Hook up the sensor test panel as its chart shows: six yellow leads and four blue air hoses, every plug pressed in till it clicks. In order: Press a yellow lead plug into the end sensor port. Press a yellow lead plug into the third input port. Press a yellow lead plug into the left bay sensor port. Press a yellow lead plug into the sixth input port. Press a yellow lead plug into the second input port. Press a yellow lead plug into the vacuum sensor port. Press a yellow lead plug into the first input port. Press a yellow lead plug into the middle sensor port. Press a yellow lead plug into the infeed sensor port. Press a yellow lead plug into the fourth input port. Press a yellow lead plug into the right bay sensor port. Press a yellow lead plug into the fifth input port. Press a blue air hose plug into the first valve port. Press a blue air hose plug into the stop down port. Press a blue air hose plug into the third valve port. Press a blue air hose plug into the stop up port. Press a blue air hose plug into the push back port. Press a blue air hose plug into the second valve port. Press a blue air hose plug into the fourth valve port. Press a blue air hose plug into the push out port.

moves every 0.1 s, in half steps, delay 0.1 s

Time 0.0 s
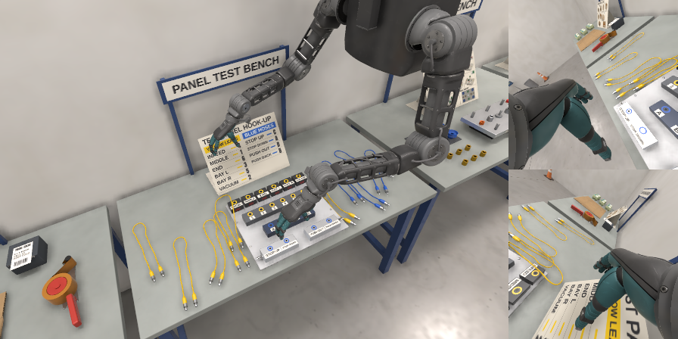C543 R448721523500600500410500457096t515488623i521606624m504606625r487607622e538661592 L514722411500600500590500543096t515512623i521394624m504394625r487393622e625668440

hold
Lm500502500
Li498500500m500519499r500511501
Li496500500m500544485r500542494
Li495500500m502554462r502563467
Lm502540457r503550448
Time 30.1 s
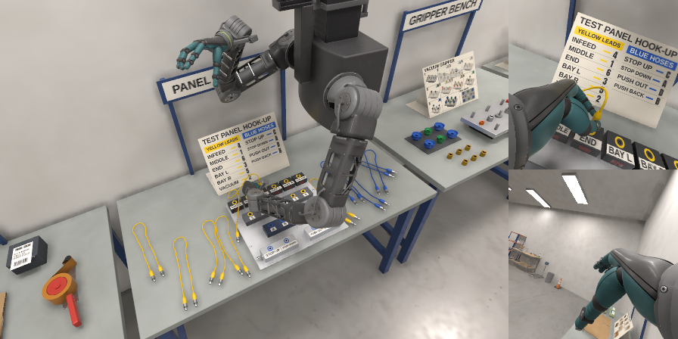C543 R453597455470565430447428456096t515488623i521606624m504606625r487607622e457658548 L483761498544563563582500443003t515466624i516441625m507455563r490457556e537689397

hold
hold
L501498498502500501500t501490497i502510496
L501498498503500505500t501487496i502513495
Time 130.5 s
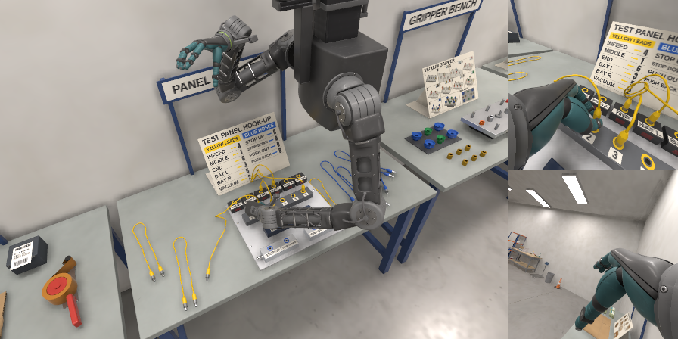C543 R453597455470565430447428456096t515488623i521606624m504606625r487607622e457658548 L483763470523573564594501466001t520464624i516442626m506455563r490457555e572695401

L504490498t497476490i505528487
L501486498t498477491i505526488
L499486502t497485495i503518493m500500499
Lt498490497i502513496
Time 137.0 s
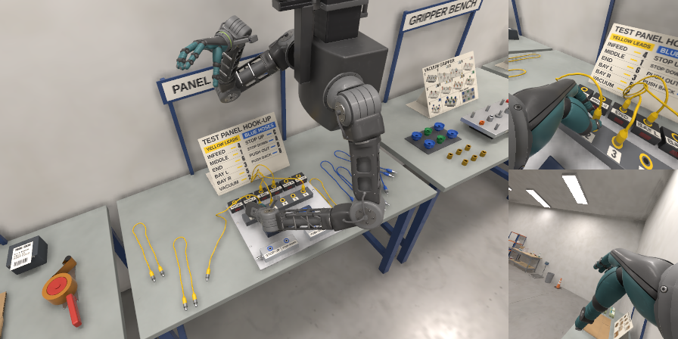C543 R453597455470565430447428456096t515488623i521606624m504606625r487607622e457658548 L483763470524570567594501466001t517465624i516442626m507455563r490457555e572695402

L502484501t500479492i503522490m500500499
L500486500t501488496i502514495
Lt501490497i500512496
Lt503490497
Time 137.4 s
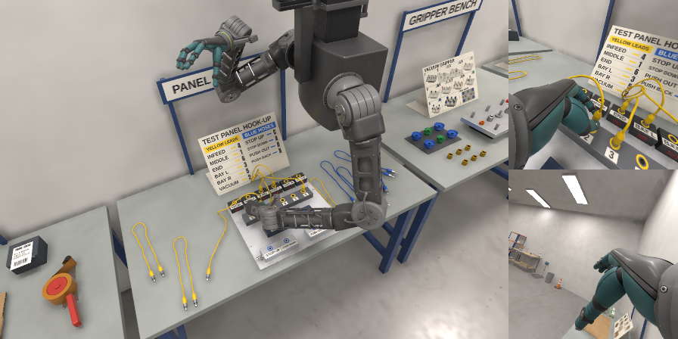C543 R453597455470565430447428456096t515488623i521606624m504606625r487607622e457658548 L484761469524570567594501466002t513466624i517442626m507455562r490457555e573695400

hold
Li502512496
hold
hold
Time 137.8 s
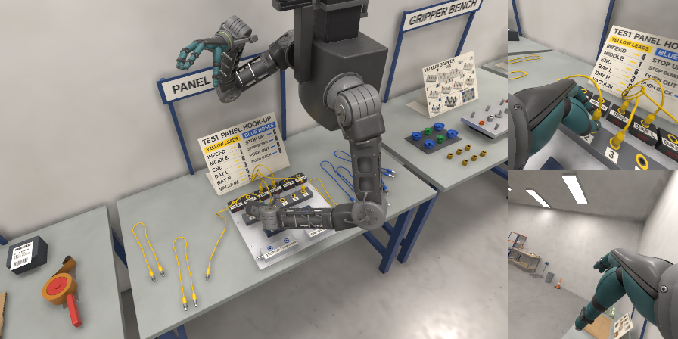C543 R453597455470565430447428456096t515488623i521606624m504606625r487607622e457658548 L484761469524570567594501466003t515466624i516442626m507455562r490457555e573695400

L500502503500500494500t501487496i502513495m500500501
L499506504496500489500t502485495i503516494
L497508503t502484495
L499510502500500497500
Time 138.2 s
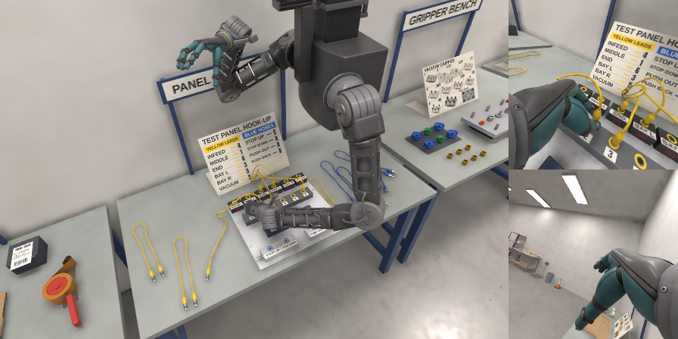C543 R453597455470565430447428456096t515488623i521606624m504606625r487607622e457658548 L484761470527570566594496466003t515466624i516442626m507455563r490457555e572695400

L502512501
L502512501
L500508500
Lt501482494i502518493
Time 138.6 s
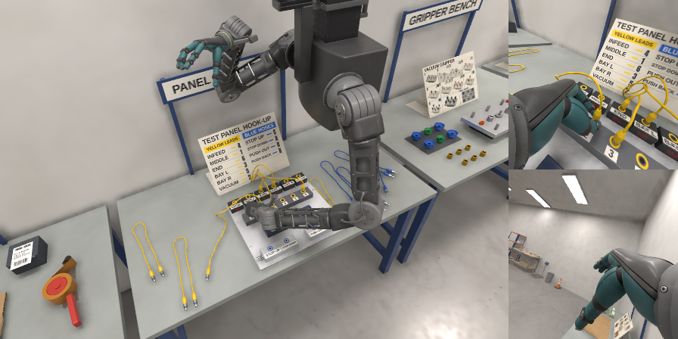C543 R453597455470565430447428456096t515488623i521606624m504606625r487607622e457658548 L484763470527569567594496466002t516466624i517442626m507455563r490457555e571695401

Lt501479492i503521491
Lt502476490i505524489
Lt502472487i506528486
L504496501t502469486i506531484
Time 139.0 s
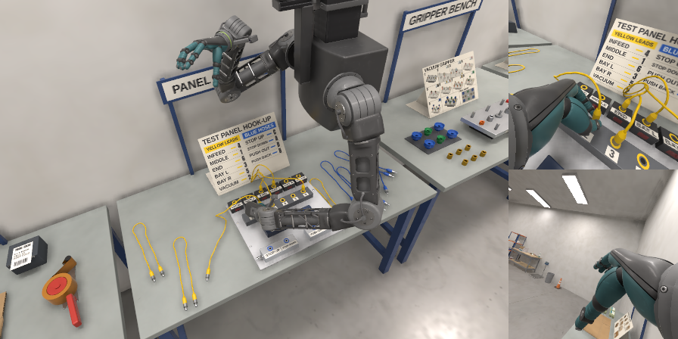C543 R453597455470565430447428456096t515488623i521606624m504606625r487607622e457658548 L483763470527569567594496466002t517465624i516442626m507455563r490457555e571695401

L504488501t503468485i507533483
L500484500t502471487i506530485
L498484499t501479492i504522491m500500499
Lt501485495i503516494
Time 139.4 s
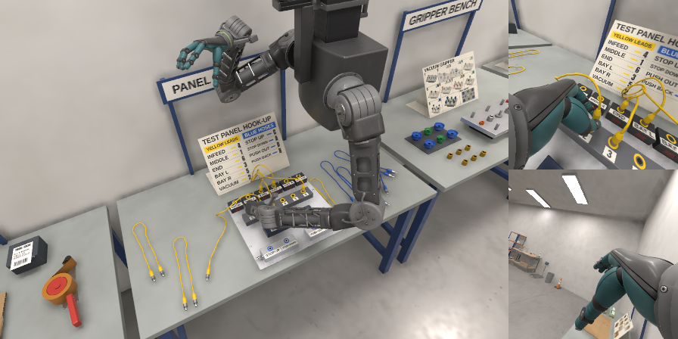C543 R453597455470565430447428456096t515488623i521606624m504606625r487607622e457658548 L484761470527569567594495466002t516465624i516442626m507455563r490457555e571695400

hold
hold
hold
hold
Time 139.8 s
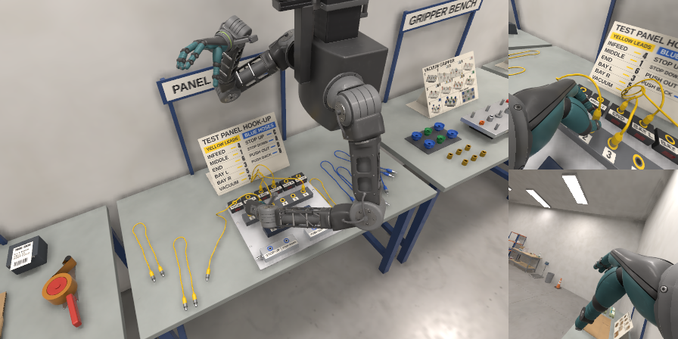C543 R453597455470565430447428456096t515488623i521606624m504606625r487607622e457658548 L484760470528569567594495466002t516466624i516442626m507455562r490457555e571695400

hold
L498506499499500507500
L500514497497500513500
L503514497496500510500
L501512498
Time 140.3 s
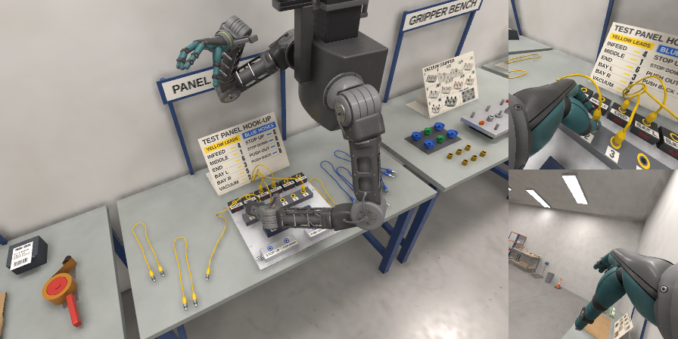C543 R453597455470565430447428456096t515488623i521606624m504606625r487607622e457658548 L484763470523572565594501466002t516466624i516442626m507455562r490457555e573695401

L500512500
L499514502
Lt500481493i503520492m500500501
L504510498500500500500t499478492i504523490
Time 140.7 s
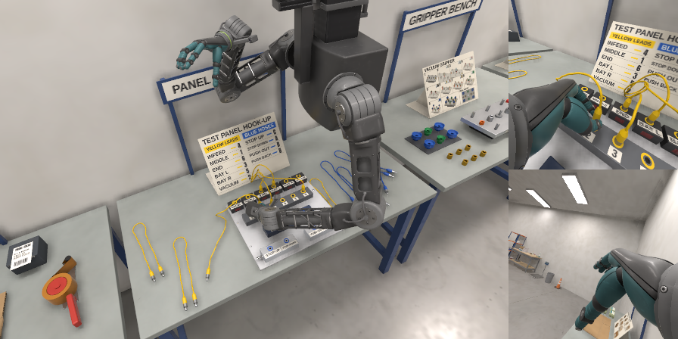C543 R453597455470565430447428456096t515488623i521606624m504606625r487607622e457658548 L483764470523572566594501466002t518465624i517442626m507455562r490457555e572695402

Lt499476490i504527488
Lt499473488i506529485
Lt499471486i507532483
Lt498472486i507533482
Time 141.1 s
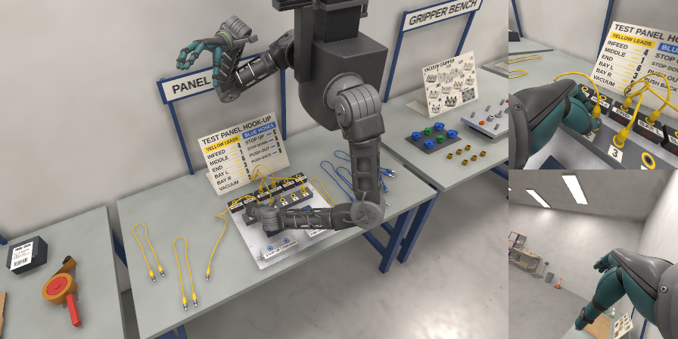C543 R453597455470565430447428456096t515488623i521606624m504606625r487607622e457658548 L483764470522572566594502466000t519462623i516443625m507455563r490457555e572695402

Lt497474488i506531484
L504496498t497476489i506529485
L504490498t496478490i505528486
L502486501t497479491i505527487
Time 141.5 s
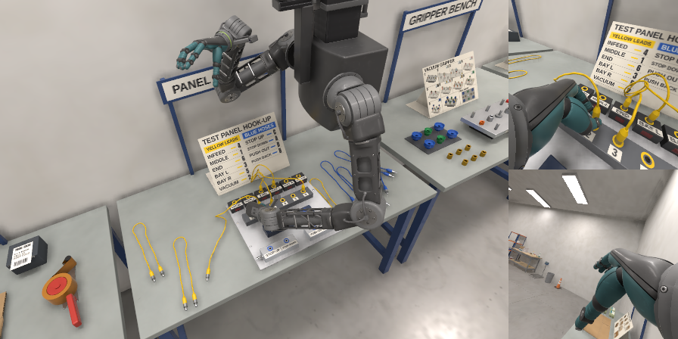C543 R453597455470565430447428456096t515488623i521606624m504606625r487607622e457658548 L484764469523572566594501466000t518463623i516443626m507455563r490457555e573695401

L499484502t498486495i503519492
Lt500492498i501512496m500500499
Lt503491498
hold
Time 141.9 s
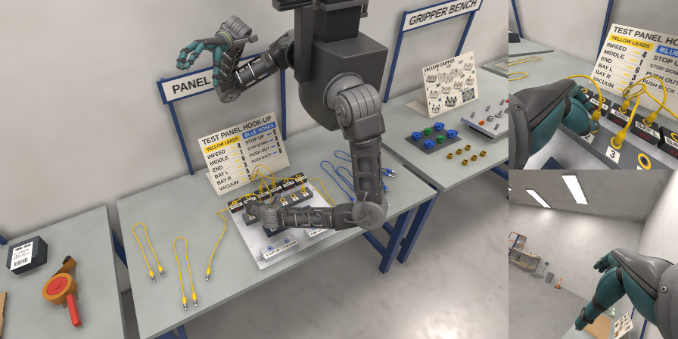C543 R453597455470565430447428456096t515488623i521606624m504606625r487607622e457658548 L484761470523572566594501466002t512466624i516443626m507455562r490457555e573695400

Lt503489497i502511496
hold
hold
hold
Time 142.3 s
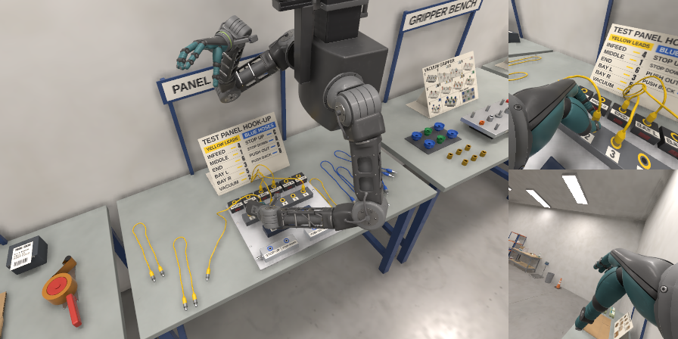C543 R453597455470565430447428456096t515488623i521606624m504606625r487607622e457658548 L484761470523572566594501466003t514467624i516442626m507455562r490457555e573695400

L497502503501500496500t502484495i502515495m500500501
L496506505501500490500i503516494
L497508503501500493500t503483494i503516494
L500510500
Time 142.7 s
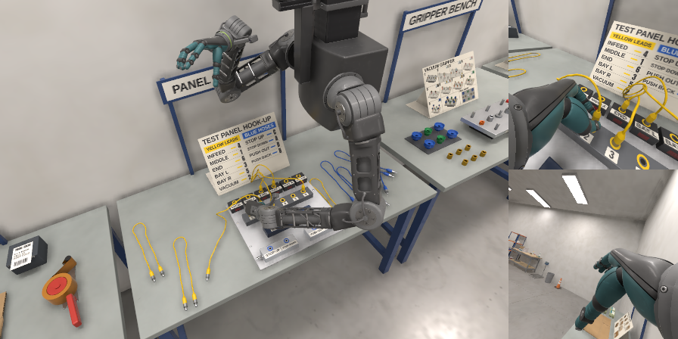C543 R453597455470565430447428456096t515488623i521606624m504606625r487607622e457658548 L483762470526571566594497466003t514466624i517442626m507455563r490457555e571695401

L503512500
L502512501
L499510502
hold
